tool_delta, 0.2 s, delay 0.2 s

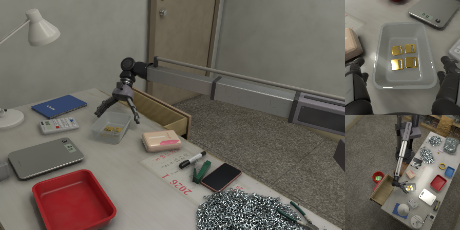R -192 619 1152, -14 71 -69, -98 0 19, 126, tips 18 -87 139, 18 87 138, -18 87 138, -18 -87 138. Camera 1427, 3 45 89, 100 -7 0

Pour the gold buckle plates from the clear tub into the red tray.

R492501507500493500500t500511506i500487508m500487508r500513508
